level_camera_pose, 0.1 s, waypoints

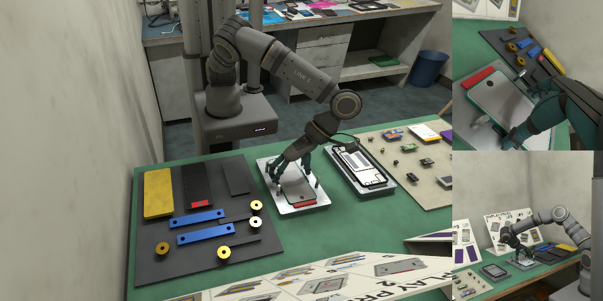R 152 505 470, -2 100 -2, -97 -2 -23, 81, tips 12 -8 104, 18 87 105, 3 86 105. Base. Camera 1337, -2 66 75, 100 4 0
R538626367498600498403498477081t500500500i500500500m500500500 B500500500

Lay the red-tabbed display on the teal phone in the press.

R533617367498600500403498477081m500499500 B500499500
